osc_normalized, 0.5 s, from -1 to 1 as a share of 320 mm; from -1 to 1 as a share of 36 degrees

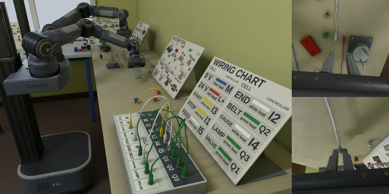R 590 -148 822, 0 -68 -73, 100 -1 1, 11. L 568 223 942, 0 0 -100, -100 0 0, 26. Base. Camera 306 -1377 1267, 24 88 -42, 97 -26 0

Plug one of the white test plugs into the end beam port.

[-0.002, 0.014, 0.018, 0.477, -0.045, -0.061, 1.00, 0.001, -0.005, -0.009, 0.038, -0.009, 0.000, 0.52, 0.000, 0.000, 0.000]
